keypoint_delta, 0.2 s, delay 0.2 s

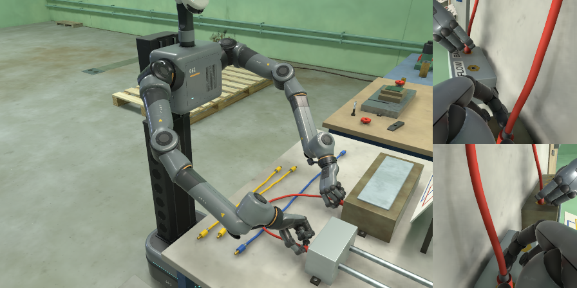R 253 752 724, 55 66 -51, 62 8 78, 5, tips 17 31 108, 25 59 109, 6 46 63, -14 43 56. L 421 751 932, 61 71 -35, 57 -10 81, 5, tips 19 -30 108, 25 -58 109, 6 -45 63, -14 -43 56. Base. Camera 795, -1 48 88, 100 2 0

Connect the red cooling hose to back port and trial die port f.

R506501495503501503497500495t500499500i500499500m500500500r500500500 L506502496499501497505500505t500501500i500501500m500500500r500500500 B500500500
